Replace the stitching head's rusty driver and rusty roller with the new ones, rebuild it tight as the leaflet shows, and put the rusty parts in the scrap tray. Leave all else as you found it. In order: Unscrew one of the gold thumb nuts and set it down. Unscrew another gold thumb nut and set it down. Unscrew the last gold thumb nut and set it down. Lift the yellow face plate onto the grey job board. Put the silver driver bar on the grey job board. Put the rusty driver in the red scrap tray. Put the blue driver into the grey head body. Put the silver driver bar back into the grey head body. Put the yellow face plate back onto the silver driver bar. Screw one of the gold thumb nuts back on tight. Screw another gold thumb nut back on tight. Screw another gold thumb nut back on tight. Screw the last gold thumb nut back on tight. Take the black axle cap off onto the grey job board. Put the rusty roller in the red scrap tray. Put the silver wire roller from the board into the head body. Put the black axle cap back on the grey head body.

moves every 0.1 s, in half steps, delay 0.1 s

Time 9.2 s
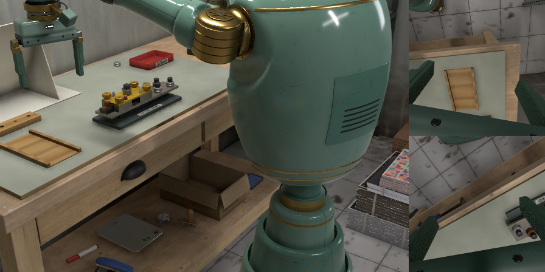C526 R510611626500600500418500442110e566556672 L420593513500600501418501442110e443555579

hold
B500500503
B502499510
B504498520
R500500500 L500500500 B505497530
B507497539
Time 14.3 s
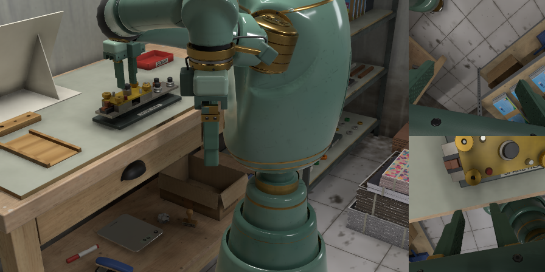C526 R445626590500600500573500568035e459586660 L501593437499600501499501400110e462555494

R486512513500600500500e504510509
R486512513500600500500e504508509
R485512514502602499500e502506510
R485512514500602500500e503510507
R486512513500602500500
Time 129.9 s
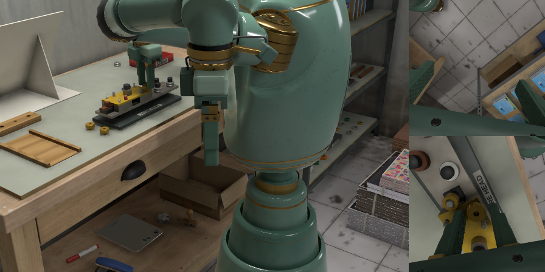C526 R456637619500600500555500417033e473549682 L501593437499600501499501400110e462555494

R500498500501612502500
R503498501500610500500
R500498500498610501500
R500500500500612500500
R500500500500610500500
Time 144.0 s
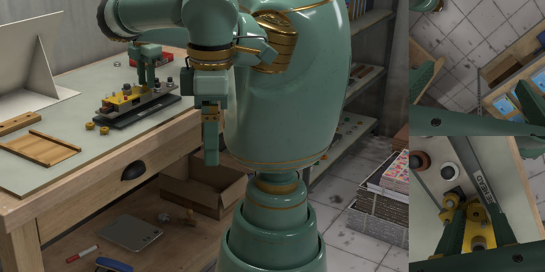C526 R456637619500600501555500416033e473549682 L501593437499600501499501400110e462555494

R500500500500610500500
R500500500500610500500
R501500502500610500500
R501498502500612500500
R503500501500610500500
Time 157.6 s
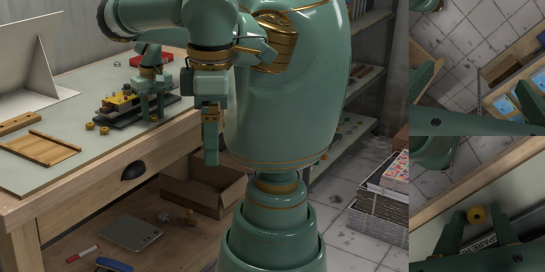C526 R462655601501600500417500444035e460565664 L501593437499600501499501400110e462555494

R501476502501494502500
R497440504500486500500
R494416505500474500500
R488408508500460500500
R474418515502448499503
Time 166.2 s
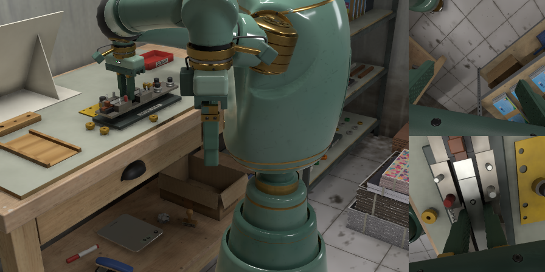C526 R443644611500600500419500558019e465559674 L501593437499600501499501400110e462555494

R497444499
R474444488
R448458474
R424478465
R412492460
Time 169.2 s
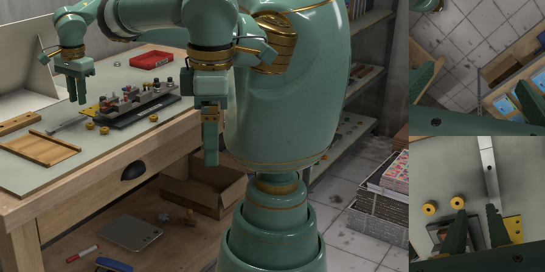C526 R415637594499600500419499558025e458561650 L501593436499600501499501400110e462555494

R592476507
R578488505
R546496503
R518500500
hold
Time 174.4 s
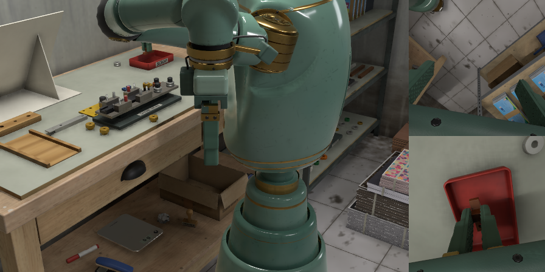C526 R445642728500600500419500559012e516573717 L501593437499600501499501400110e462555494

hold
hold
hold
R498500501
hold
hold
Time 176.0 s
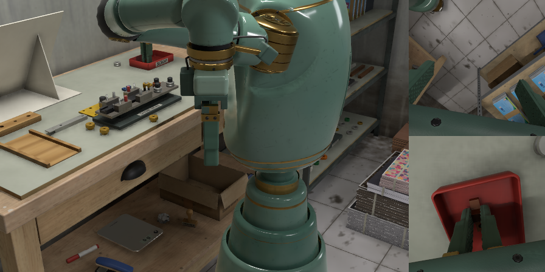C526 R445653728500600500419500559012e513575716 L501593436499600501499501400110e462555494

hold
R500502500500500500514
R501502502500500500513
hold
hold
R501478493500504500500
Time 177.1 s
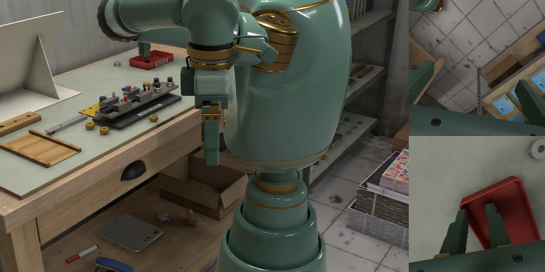C526 R443644714500600500444500583025e514574716 L501593437499600501499501400110e462555494

R488504401499572498500
R489504399500574500500
R489504399498574501500e463490487
R488504401498574501500
R489504399497574499500
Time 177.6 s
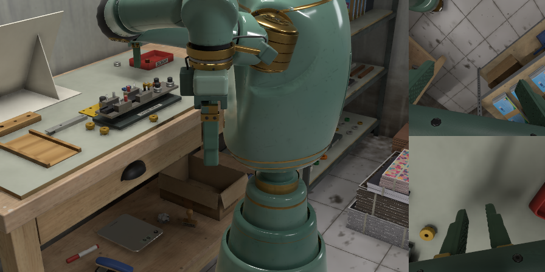C526 R440645687500600501509499600025e505572713 L501593437499600501499501400110e462555494

R489506399499574498500
R488504401500574500500
R488504401498574501500
R493502419498558501500
R496500453500534500500
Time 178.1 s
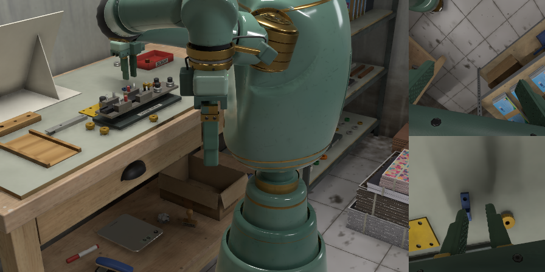C526 R437647661500600500567500574025e491573706 L501593436499600501499501400110e462555494

R499500485500514500500e487494491
hold
hold
R500498500
hold
R501514502
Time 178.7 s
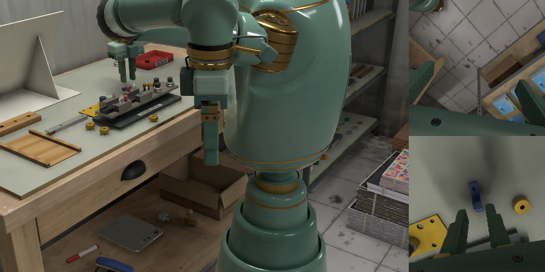C526 R437647659500600500572500570025e489572705 L501593437499600501499501400110e462555494

R500538504
R500544504
R501526502
hold
hold
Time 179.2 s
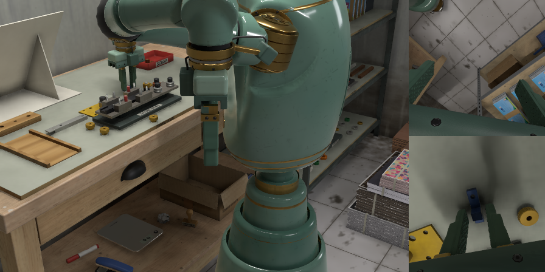C526 R436654660500600500572500570025e489576704 L501593437499600501499501400110e462555494

R500498500500500500475
R500500500
hold
hold
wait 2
R501470493500504500500
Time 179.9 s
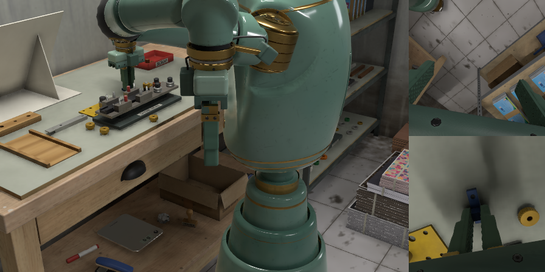C526 R436654660500600500572500570012e488576704 L501593437499600501499501400110e462555494

R500442482498512501500
R499432452500530500500
R499440423499548498500
R496444409499556498500
R496448407500558500500
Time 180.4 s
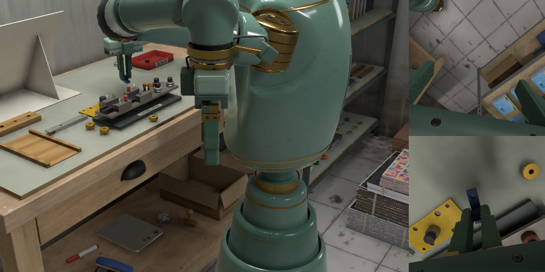C526 R436639645500600500590500543012e482570699 L501593436499600501499501400110e462555494

R496456404500558500500
R496466402500558500500e447486439
R496480398499560498500e445496431
R496492393497560499500e446508424
R494500394498558501500e451512421
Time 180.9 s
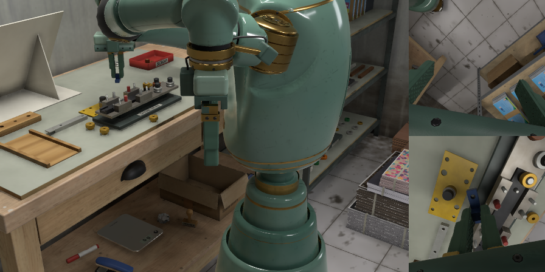C526 R434631618501600500599499489012e468569681 L501593437499600501499501400110e462555494

R495500396498558501500
R497500395498558501500
R495498401500556500500
R497500433500538500500
R499500470499518503500
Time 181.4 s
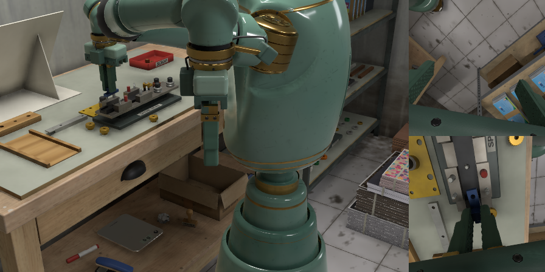C526 R433631592501600501583500444012e458572660 L501593436499600501499501400110e462555494

hold
hold
R500498500
hold
hold
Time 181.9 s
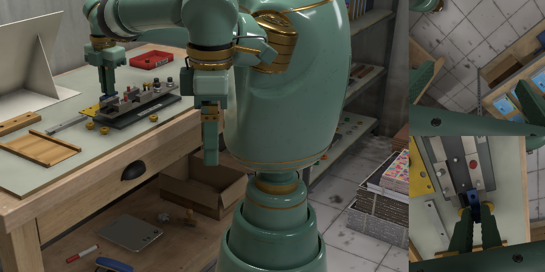C526 R433631591500600500581500442012e458572659 L501593436499600501499501400110e462555494

R501500502
hold
R502500504
hold
hold
hold
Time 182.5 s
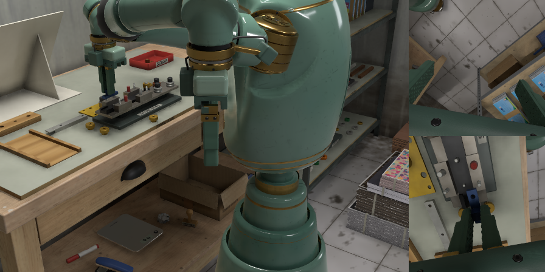C526 R433632592500600500581500442012e458572659 L501593437499600501499501400110e462555494

R493510512
R484522523500502500500
R489534519
R496540506
R500532500
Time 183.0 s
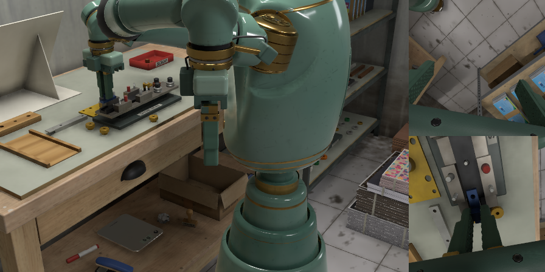C526 R431639595500600500581500441012e458576661 L501593437499600501499501400110e462555494

R502518499
R503512501
R502514499
hold
hold
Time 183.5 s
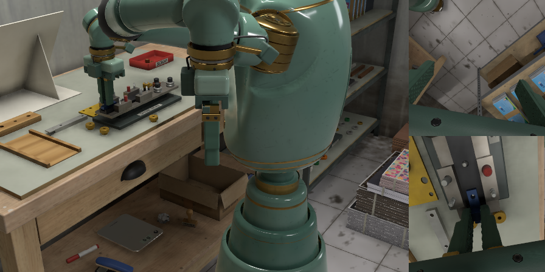C526 R431641595499600501581501441012e458578661 L502593437499600501499501400110e462555494

R500514500
hold
R500504500500500500514
R500506500500500500513
R500502500
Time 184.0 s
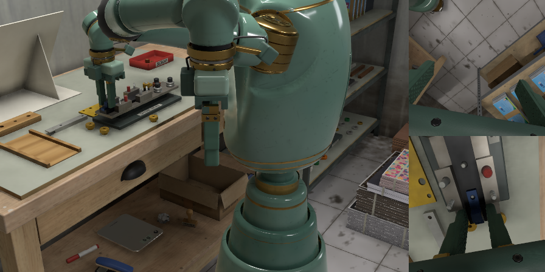C526 R431643595500600500581500441025e458579661 L501593436499600501499501400110e462555494

hold
R501490502
R494458501
R481430498
R452450496
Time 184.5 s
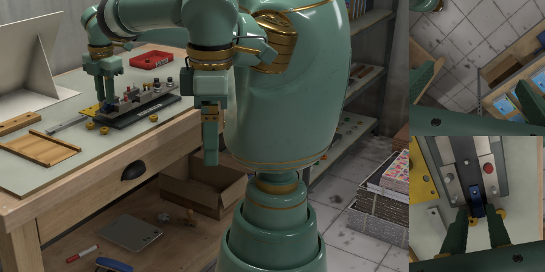C526 R429635595500600500581500441025e458574661 L501593437499600501499501400110e462555494

R420492494500500500505
R411532494
R418556495500498500500
R426568498
R433570499
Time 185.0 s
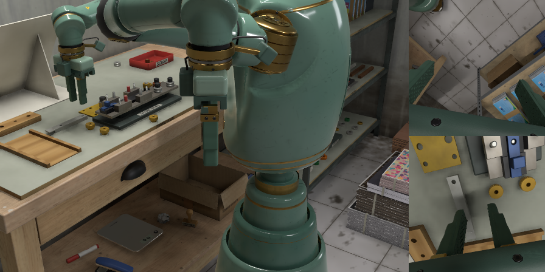C526 R407643593501600500581499442030e456579646 L501593437499600501499501400110e462555494

R455550499499500503500
R479524499
hold
R500502500
hold
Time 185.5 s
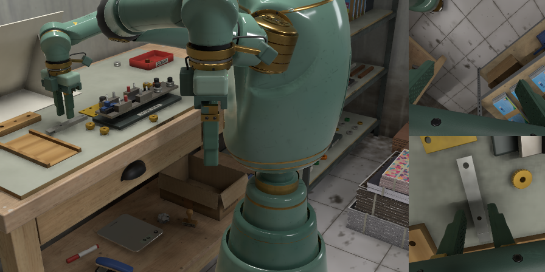C526 R401650593500600500581500442030e456583639 L501593437499600501499501400110e462555494

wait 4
R502498499
hold
hold
hold
R498524501
R499544503
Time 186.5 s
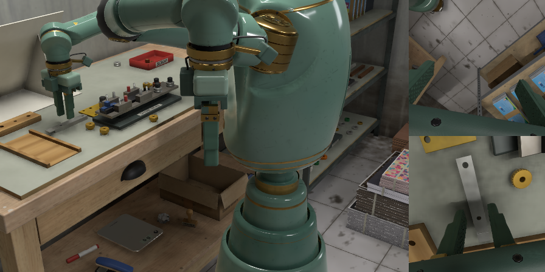C526 R401650593500600500581500442030e456584639 L501593436499600501499501400110e462555494

R501536502500502500500
R501514502
hold
hold
hold
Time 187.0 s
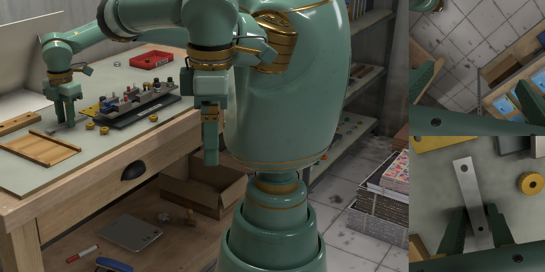C526 R401656593500600500581500441030e456587638 L501593436499600501499501400110e462555494

R500500500500500500479
hold
hold
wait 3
R503470501
R508440503
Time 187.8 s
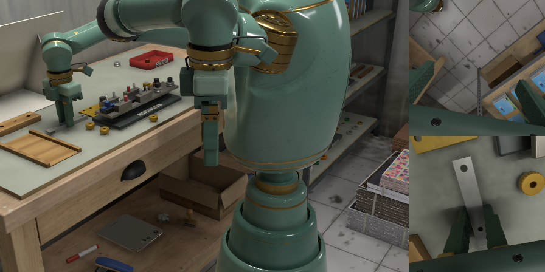C526 R401656593500600500581500441019e456586639 L501593436499600501499501400110e462555494

R522420509
R538416515
R554422521
R566436526
R579462531501498497500
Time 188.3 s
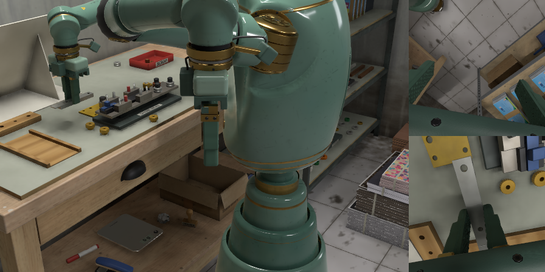C526 R410637597499600500581501441019e457574655 L501593436499600501499501400110e462555494

R587484534
R591496537
R593498538
R595498537500500500500
R587498534
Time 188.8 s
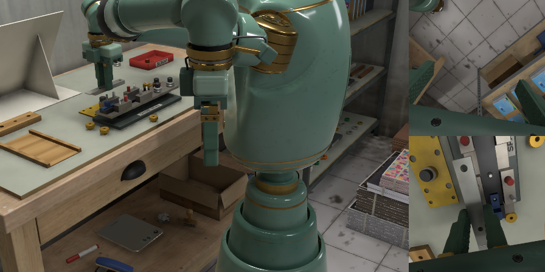C526 R433633606499600500581500442019e463573674 L501593437499600501499501400110e462555494

R559500523
R529500510501500497500
hold
R503498501
hold
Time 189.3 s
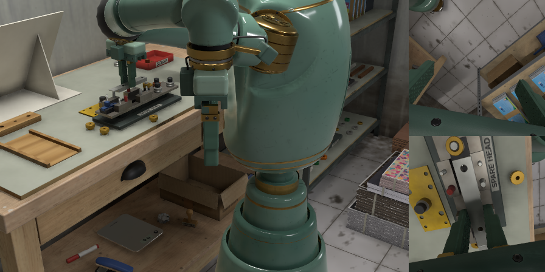C526 R444633610500600500581500442019e466574679 L501593436499600501499501400110e462555494

hold
R495510504
R490524507
R492530506
R497530504
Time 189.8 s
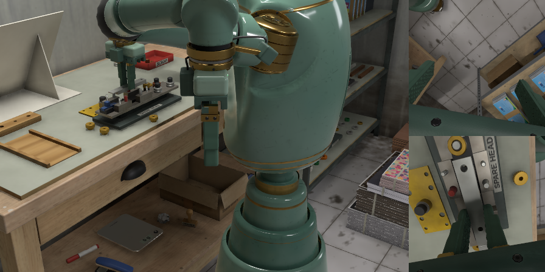C526 R443637611500600500581500442019e466576680 L501593437499600501499501400110e462555494

R501522502
R503516501
R502516499
R502518499
R500512500
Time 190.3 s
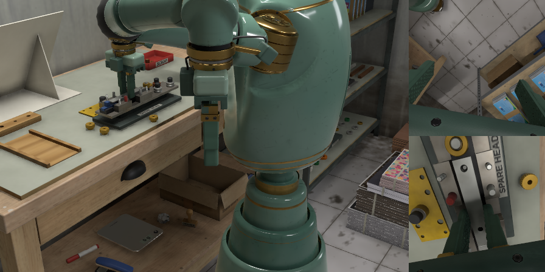C526 R443643611500600500581500442019e466580679 L501593437499600501499501400110e462555494

hold
hold
hold
R501504502500500500515
R501504502500500500511
hold
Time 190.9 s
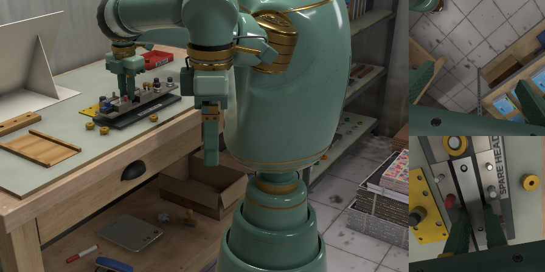C526 R443644611500600500581500442034e466580680 L501593436499600501499501400110e462555494

R502498499
R502490499
R500454500500498500500
R495422504500490500500
R479434517500456500500
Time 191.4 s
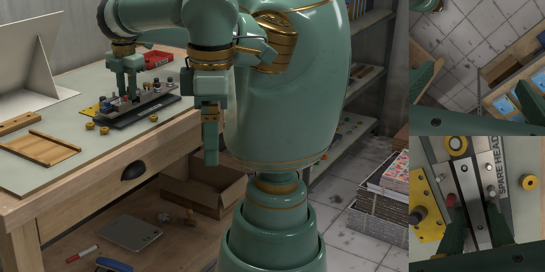C526 R442638611500600500582500443030e466575680 L501593437499600501499501400110e462555494

R459468531500420500507
R448492536500402500500
R447500537500398500500
R452506534501398502500e502480499
R459516531501398502500e501486497
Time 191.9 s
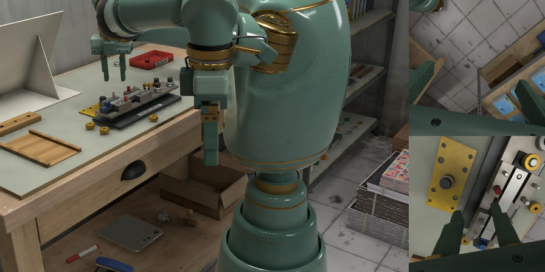C526 R431632620501600500599499517037e468568681 L501593437499600501499501400110e462555494

R466528525501398502500e497496495
R472538520499400503500
R476548516499398503500
R482548513501404502500
R489534510501436502500
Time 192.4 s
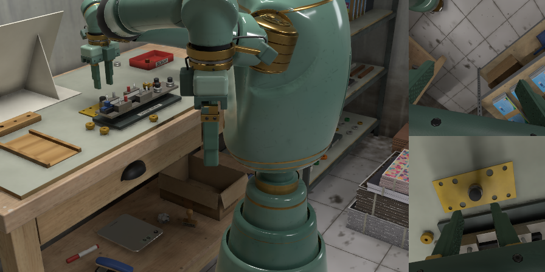C526 R422642626501600500544500590037e467570680 L501593437499600501499501400110e462555494

R495516504500470500500
hold
R502500499501498502500
hold
hold
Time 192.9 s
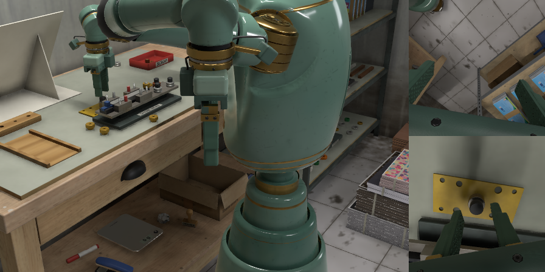C526 R421646626500600500523500597037e466571680 L501593437499600501499501400110e462555494

R500516500
R498534501
R500542500
R500540500
R501524502
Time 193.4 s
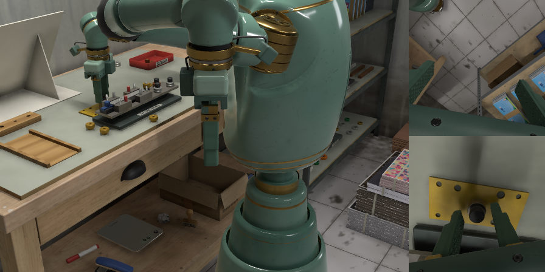C526 R421653626500600501523499597037e466575679 L501593437499600501499501400110e462555494

R501510502
hold
hold
R502500499500500500476
hold
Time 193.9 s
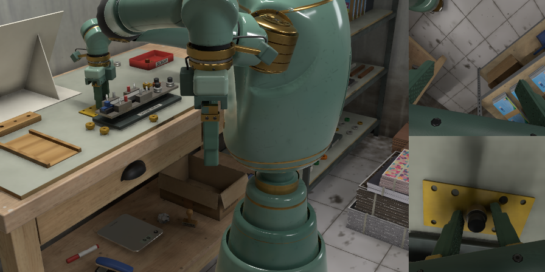C526 R421655626500600500523500597036e466576679 L501593437499600501499501400110e462555494

hold
hold
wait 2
R502472499
R504444498
R508420494498500501500
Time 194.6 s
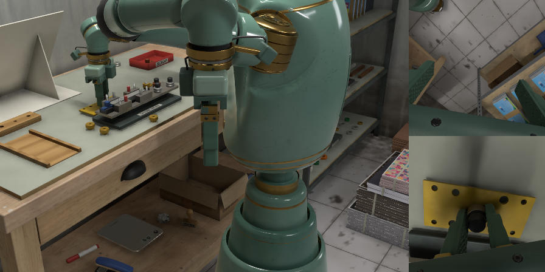C526 R421650626500600501523499597024e466573679 L501593437499600501499501400110e462555494

R519410489
R525406483
R532416478
R549442468
R565468456
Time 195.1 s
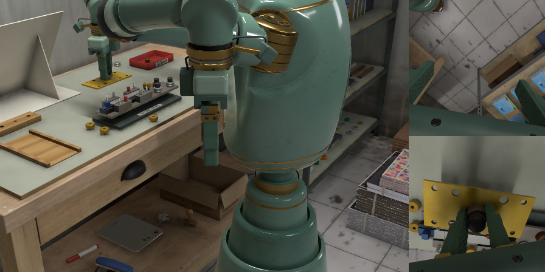C526 R429630621500600500523500597024e469562681 L501593437499600501499501400110e462555494

R576488450
R574494451
R551498467
R525498483
hold
